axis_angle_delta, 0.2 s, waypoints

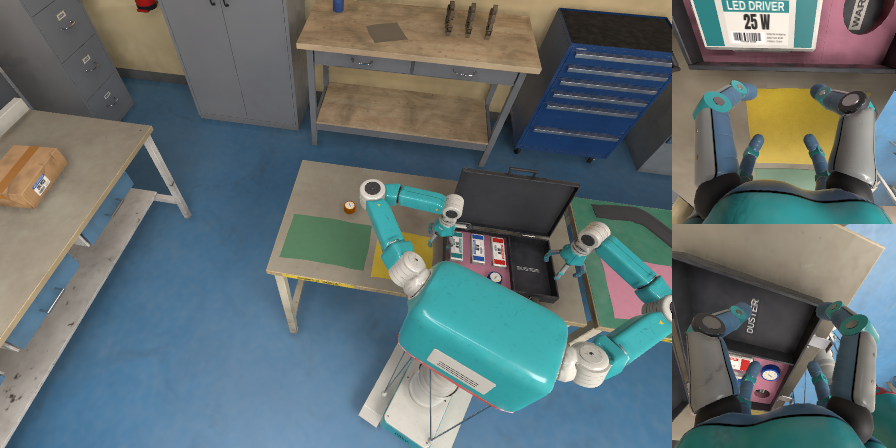R 450 -180 151, 0 0 -100, -100 8 0, 90, tips 0 -52 123, 52 0 123, 0 52 123, -52 0 123. L 350 251 105, 0 0 -100, -37 -93 0, 77, tips 0 45 123, 45 0 123, 0 -45 123, -45 0 123. Base. Camera -564 162 1360, 49 31 -82, 54 -84 1

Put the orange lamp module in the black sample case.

right position: 0.0 0.0 0.0; gripper: 9.0; thumb: 0.0 0.0 0.0; index: 0.0 0.0 0.0; middle: 0.0 0.0 0.0; ring: 0.0 0.0 0.0
left position: -0.1 5.2 0.3; rotation: 0.86 0.50 0.01 0.2; gripper: 7.7; thumb: 0.0 0.0 0.0; index: 0.0 0.0 0.0; middle: 0.0 0.0 0.0; ring: -0.1 0.0 0.0
base: 0.0 0.0 0.0
